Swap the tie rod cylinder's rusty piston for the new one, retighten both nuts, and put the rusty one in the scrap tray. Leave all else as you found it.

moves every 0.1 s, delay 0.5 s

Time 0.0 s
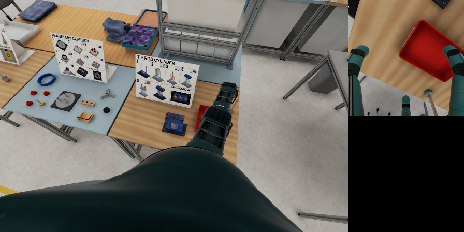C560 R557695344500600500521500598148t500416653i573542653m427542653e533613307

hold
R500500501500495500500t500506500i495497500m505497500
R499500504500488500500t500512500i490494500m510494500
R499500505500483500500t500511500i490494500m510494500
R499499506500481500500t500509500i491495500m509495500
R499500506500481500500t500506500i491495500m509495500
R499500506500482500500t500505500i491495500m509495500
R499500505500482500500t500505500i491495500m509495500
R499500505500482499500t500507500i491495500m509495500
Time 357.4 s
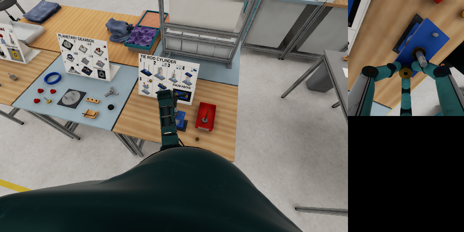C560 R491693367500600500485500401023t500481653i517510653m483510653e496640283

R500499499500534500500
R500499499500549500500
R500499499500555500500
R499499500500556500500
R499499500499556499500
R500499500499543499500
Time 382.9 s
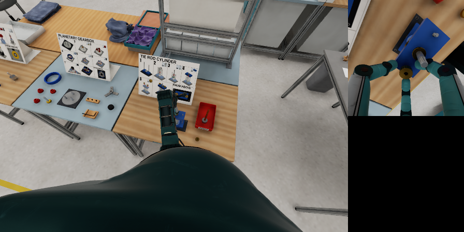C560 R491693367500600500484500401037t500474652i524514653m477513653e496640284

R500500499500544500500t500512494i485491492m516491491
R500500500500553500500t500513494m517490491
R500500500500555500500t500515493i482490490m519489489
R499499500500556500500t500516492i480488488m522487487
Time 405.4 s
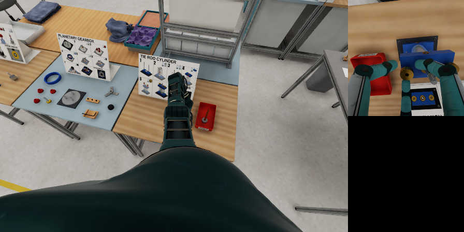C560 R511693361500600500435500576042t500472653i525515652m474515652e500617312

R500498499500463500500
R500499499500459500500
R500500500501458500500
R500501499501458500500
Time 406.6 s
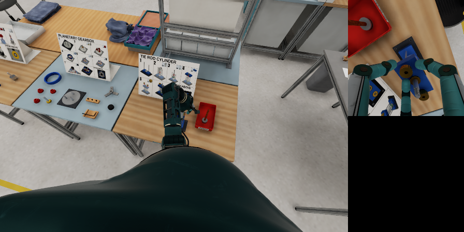C560 R511692361500600499406500467042t500471653i525515652m474515652e498636290

hold
R500501499
hold
R500500500
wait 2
Rt500506500i496497500m504498500
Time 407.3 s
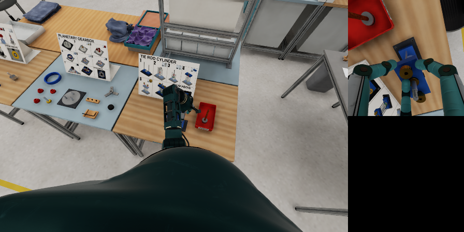C560 R511693361500600500407501464042t500471653i525515652m474515652e498637289

Rt500511500i491495500m509495500
Rt500512500i490494500m509495500
Rt500505500i494497500m509495500
Rt500502500i496497500m504498500
Rt500505498i495497498m504497498
Rt500512495i487492493m512493493
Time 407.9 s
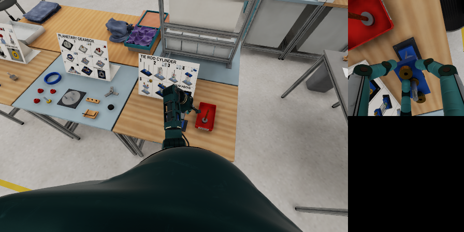C560 R511693361500600500407501464038t500474653i524514652m476514652e498637289

Rt500516493i483490490m517490490
R500500500499512500500
R499500500500534501500i484490490
R499500500500550500500t500514492m517490490
R499500500500554500500t500516492i482490489m518489489
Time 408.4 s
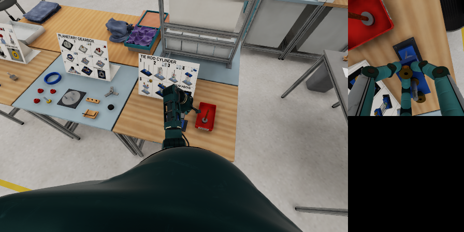C560 R511693361500600500407501464022t500481653i516510653m482510653e498637289

R500500500499554500500t500517491i480488488m520488488
R500500500499555500500t500519490i478487486m522487486
R501499500499543500500
R501499500500521500500i479487486
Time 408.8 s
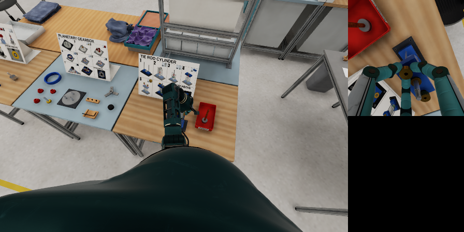C560 R511693361500600501400500496020t500483653i515509652m483510652e497632297

hold
hold
Rt500514493i483490490m517490490
Rt500505498i494496497m506496497
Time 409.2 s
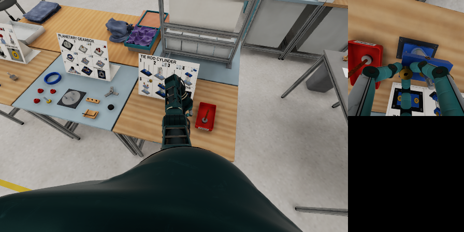C560 R511693361500600500427500569019t500483652i515509652m483510652e500618311

Rt500499500i501500500m499500500
Rt500499500
Rt500498500i501501500m499501500
Rt500498500i501501500m498501500
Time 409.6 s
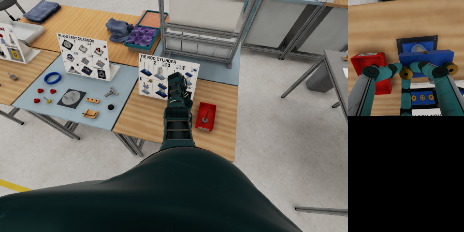C560 R511693361500600500435500576019t500483652i515509652m483510652e500617311

Rt500494500i504502500m495503500
Rt500491500i508505500m492504500
Ri507504500m495503500
Rt500495500
Ri501501500
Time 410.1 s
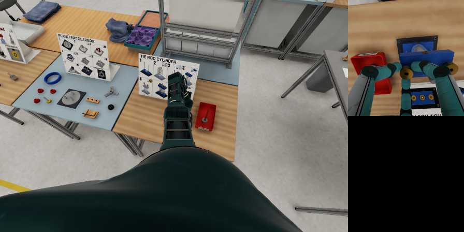C560 R511693361500600500435500576025t500481652i518510652m481511652e500617311

hold
R500500500500499500500
R500498500500492500500
R500497500500484500500
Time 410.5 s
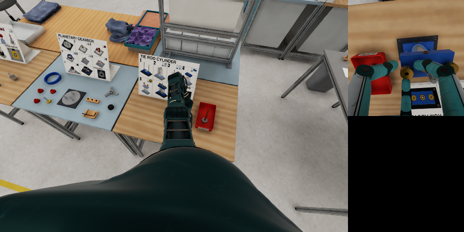C560 R511693361500600500435500576040t500472652i525514652m475514652e500617311

R500498500500472500500
R500499500500463500500
R500500499500459500500
R500500499500458500500
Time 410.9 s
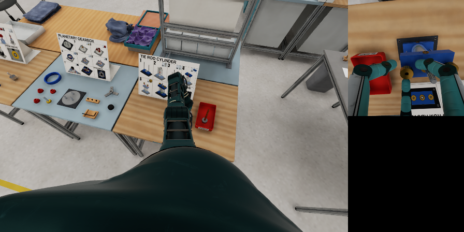C560 R511693361500600500431500573042t500471652i525515652m475514652e500618310

R500500499500458500500
R500500500500459500500
R500502500501468499500
R500503499501478499500
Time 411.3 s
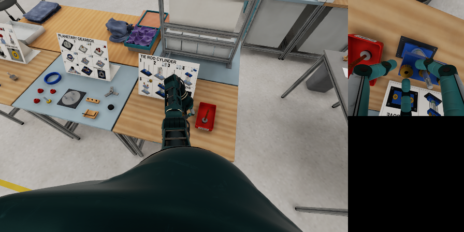C560 R511692361500600500405500530042t500471652i525515652m475514652e498628301

R500503499500489500500
R500501500
R500500500500500500500
hold
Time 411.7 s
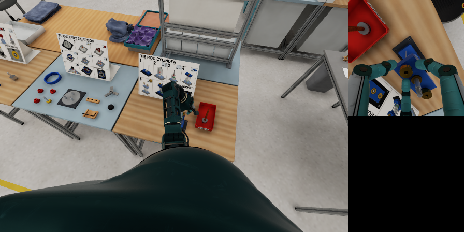C560 R511692361500600500404500474042t500471652i525515652m475514652e498636291

Rt500503500i498499500m502499500
R500500500t500508500i493496500m506496500
Rt500512500i490494500m509495500
Rt500510500i490494500m509495500
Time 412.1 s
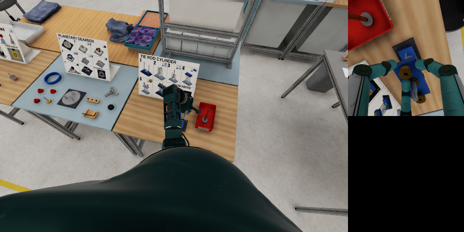C560 R511693361500600500407500464042t500471652i525515652m475514652e498637289

Rt500505498i494496497m506496498
Rt500510494i487493492m514492492
Rt500513493i485491490m517490490
Rt500512494i486492492
R500499500500503500500
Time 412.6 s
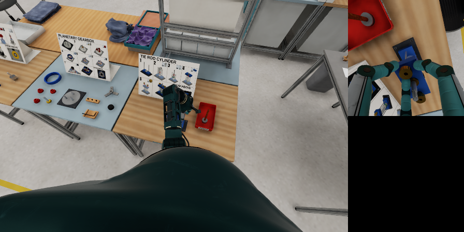C560 R511693361500600500407500464026t500480653i519511653m481511652e498637289

R500499500500522501500
R500500500500543501500
R500500500500553500500i487493493
R500500501500555499500t500513494i485491492m518489490
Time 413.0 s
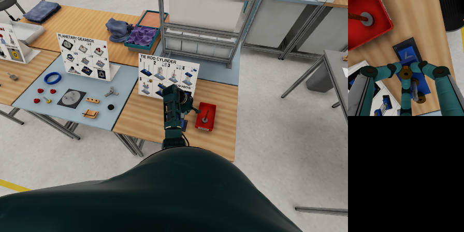C560 R511693361500600500407500464021t500482651i515509651m483510652e498637289

R500500501499555500500t500515493i483490490m520488488
R501499500499551500500t500517492i480489488m522487486
R501499500499532500500m522487486
R501499500500512500500t500516492m523486486
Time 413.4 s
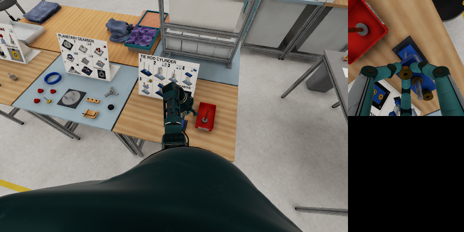C560 R511693361499600500400499506021t500482651i515509651m483510652e498630298

Rt500515492m523486486
hold
Rt500512494i485491491m518489490
Rt500504498i495497497m506496497
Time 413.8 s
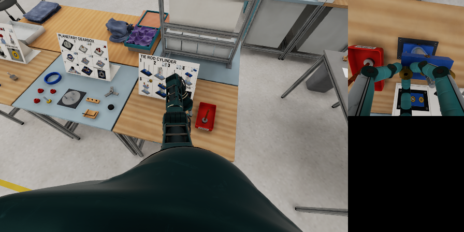C560 R511693361500600500432500573020t500483651i515509651m483510652e500617311

Rt500499500i501500500m499500500
Rt500499500
Rt500498500i501500500m499501500
Rt500498500i501501500m498501500
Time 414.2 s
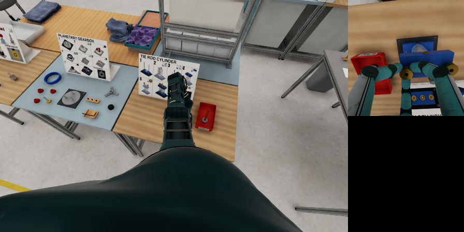C560 R511693361501600500435500576020t500483651i515509651m483510652e500618311

Rt500494500i504503500m495503500
Rt500492500i507504500m494504500
Rt500493500
Rt500495501i504502501
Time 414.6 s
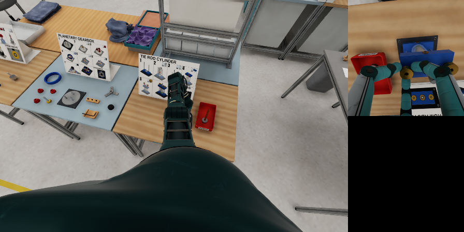C560 R511693361500600500435500576024t500481652i518510652m481511652e500618311

R500500500500499500500
R500499500500492500500
R500497500500483500500
R499497500500472500500
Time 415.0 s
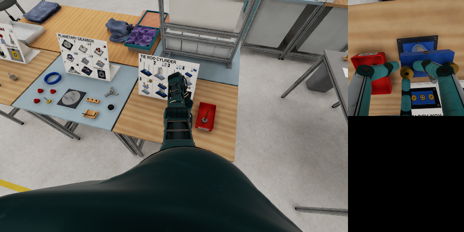C560 R511693361500600500435500576038t500473652i524514652m476514652e500617311

R499499500500463500500
R500500499500459500500
R500500499500458500500
R500500499500458500500
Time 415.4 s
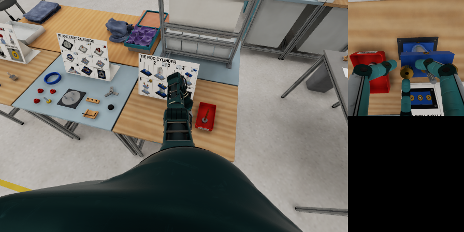C560 R511692361500600500426500567042t500471652i525515653m475515652e499620309

R500500500500460500500
R500502500500468499500
R500503500501478499500
R500503500501488500500
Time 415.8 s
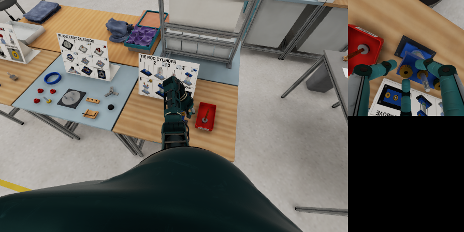C560 R511692361500600500401500515042t500471652i525514653m475515652e498630298

hold
hold
hold
Rt500506500i495497500m504498500
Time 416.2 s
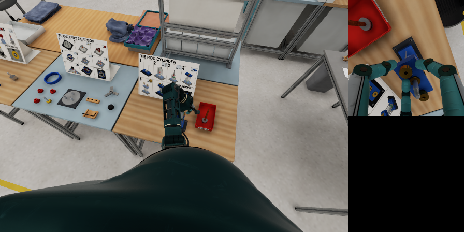C560 R511692361501600499405500470042t500471652i525514653m475515652e498635291

Rt500511500i490494500m509495500
Rt500512500i489494500m510494500
Rt500505500i495497500m509495500
Ri496498500m504498500
Rt500507496i491495495m508495495
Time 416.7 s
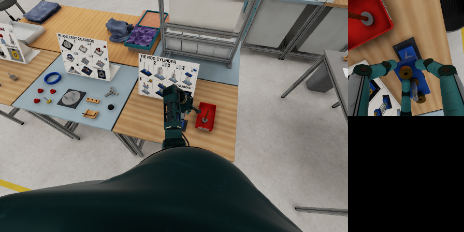C560 R511693361500600500407500464040t500472653i524514653m475514652e498637289

Rt500515493i482490490m516491490
Rt500520490i477486484m523487485
R500499500500512500500t500514494i484490490m516491491
R500500500500534501500
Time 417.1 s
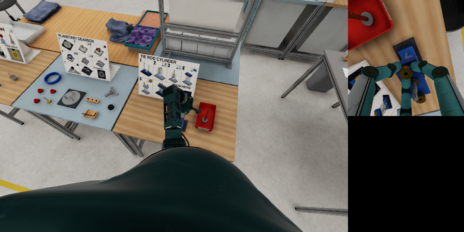C560 R511693361500600500407500464023t500480653i516509653m482510653e498637289

R500500500500550500500
R500500500499554500500t500514493i483490490m517490490
R500500500499554500500t500516492i481489488m519488488
R500500500500555500500t500518491i479487487m521487487
R501499500500543500500t500519490i478487485m522487486
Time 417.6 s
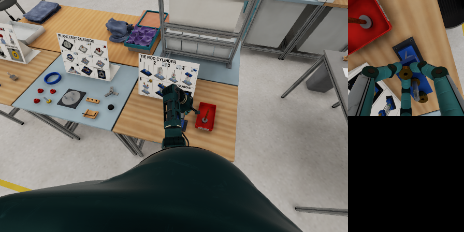C560 R511693361500600500401500486020t500482652i515509652m483510652e498634293

R501499500499521500500m522487486
Rm522487486
hold
Rt500516492i480488488m519488488
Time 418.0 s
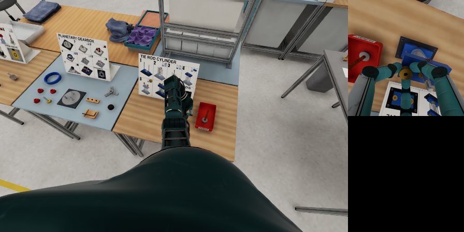C560 R511693361500600500416500554020t500482652i515509652m483510652e498625304

Rt500508497i490494495m510494495
Rt500500499i499500500m501500500
Rt500499500i501500500m499500500
Rt500499500i501501500m499501500
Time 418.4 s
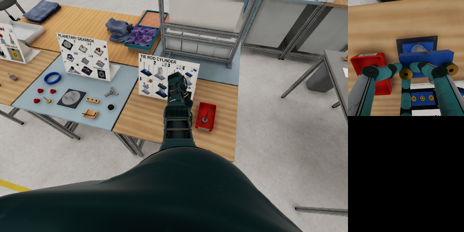C560 R511693361500600499435501576019t500483652i515509652m483510652e500616312

Rt500498500m499501500
Rt500497499i501501499m498501499
Rt500491500i508505499m492504500
Ri510506499
Rt500494501i507504500m495503501
hold
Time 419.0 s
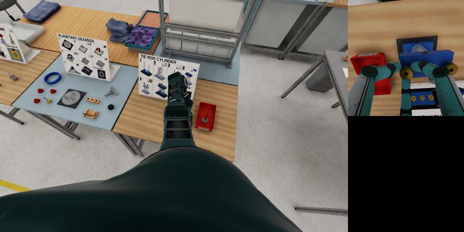C560 R511693361500600499435500576025t500481652i517510653m481511652e500616312

R500499500500496500500t500499500
R500497500500489500500t500499500
R500497500500478500500i499500500
R500499500501467500500
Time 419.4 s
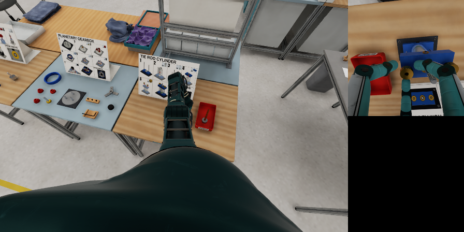C560 R511693361500600499435500576042t500472652i526515652m475515652e500617312

R499500499501460500500
R499500499500458500500
R500500499500458500500
R501500500500458500500
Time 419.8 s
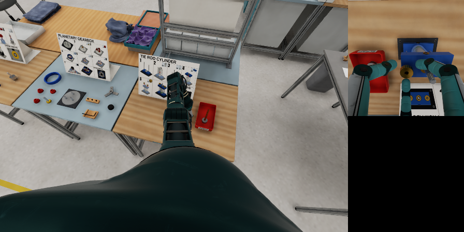C560 R511692361500600500423500563043t500471652i526515652m474515653e499621308

R500501500500463499500
R500503499501473499500
R500503499501483500500
R500502500
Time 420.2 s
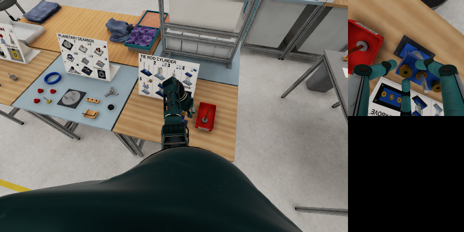C560 R511692361499600500400499507042t500471652i525515652m474515653e498631297

R500501500500499500500
hold
R500500500
Rt500506500i496498501m505497500
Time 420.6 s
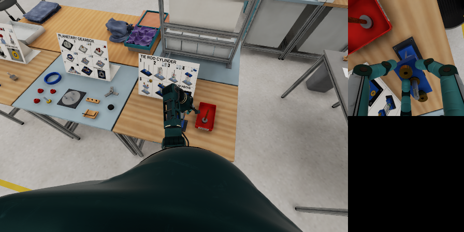C560 R511693361500600500406500465042t500471652i525515652m474515653e498637289

Rt500511500i491495501m510494500
Rt500512500i490494500m511494500
Rt500502499i496498498m504498498
Rt500508497i490494495m511494495
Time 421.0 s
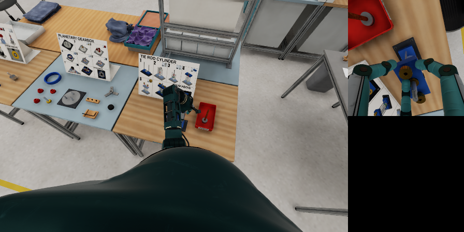C560 R511693361500600500407500464042t500471652i525515652m474515653e498637289

Rt500514493i483490490m519489489
Rt500519490i478487486m524486485
Rt500512494i485492492m517490491
R500499500500512500500i486492493m516491492
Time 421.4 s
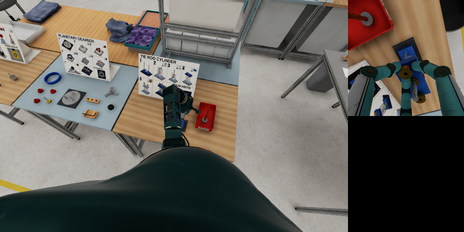C560 R511693361500600500407500464024t500481653i518510653m482510653e498637289

R500500500500534500500t500511495m516491491
R500500500500549500500
R500500500500554500500t500512494i485491492m517490490
R500500500499555500500t500514493i483490490m519489488
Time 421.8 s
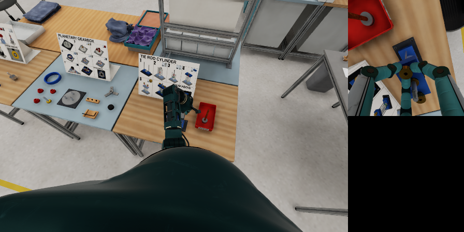C560 R511693361500600500407500464020t500482651i515509651m484509652e498637289

R501500500499554500500t500516492i481489488m521488487
R501499499500542500500t500517491i480488487m522487486
R501499499500521500500
hold
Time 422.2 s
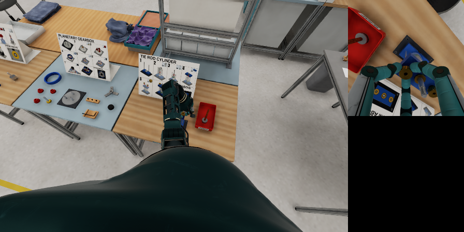C560 R511693361500600501404500527020t500482651i515509651m484509652e498629300

hold
Rt500513494i484491491m517490490
Rt500504498i494497497m506496497
Rt500499500i501500500m499500500
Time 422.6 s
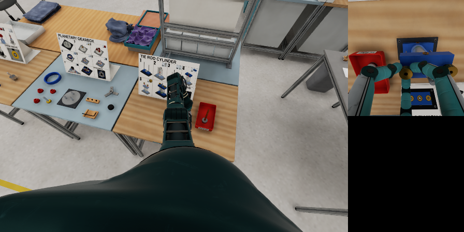C560 R511693361500600500435500576019t500482651i515509651m484509651e500617311

Rt500499500
Rt500498500i501501500m499501500
Rt500498500i501501500m499501500
Rt500494500i505503500m496503500
Rt500492501i508505501m493504500
Rt500493501
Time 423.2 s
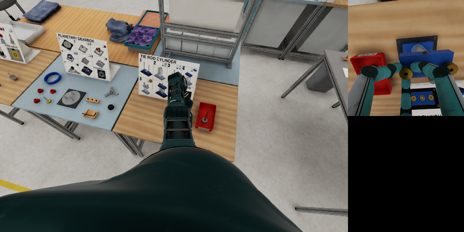C560 R511693361500600500435500576022t500482651i516509651m483510652e500617311

Ri504502501
R500500500500499500500t500498500m499501500
R500498500500492500500
R500496500500484500500t500499500
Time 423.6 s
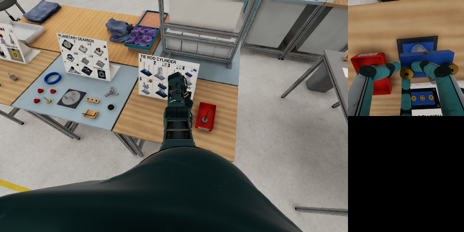C560 R511693361500600500435500576030t500477652i520511651m479512652e500617311

R500497500500472500500
R500499500500463500500
R499500499500459500500
R499500500500458500500
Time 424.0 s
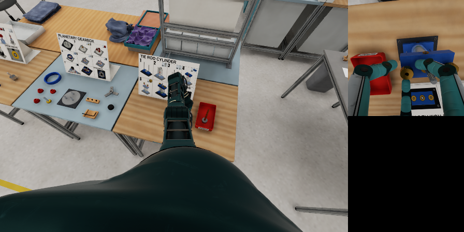C560 R511693361500600500433500574042t500472652i525515653m474515652e500618310

R500501500501458500500
R501501499501460500500
R501502499500468499500
R500503499500478499500
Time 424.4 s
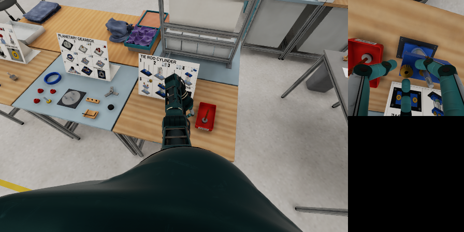C560 R511692361500600500407500538042t500471652i525515653m474515652e498628301

R500502500500488500500
hold
R500500500
hold
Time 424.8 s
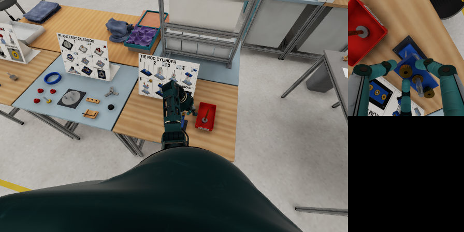C560 R512692361500600500402500478042t500471652i525515653m474515652e498636291

Rt500502500i497498500m502499500
Rt500508500i492496500m507496500
Rt500512500i489494500m510494500
Rt500511500i494496500m510494500
